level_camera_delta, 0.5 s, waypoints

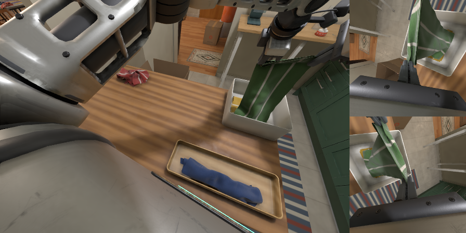R 460 205 371, 8 88 47, 37 -47 80, 2. L 320 225 417, 25 88 40, -28 46 -84, 2. Base. Head 29 54. Camera 1339, 0 81 58, 100 0 0

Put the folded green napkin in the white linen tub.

R531578578530504488498 L528578576530496488498 B500500500
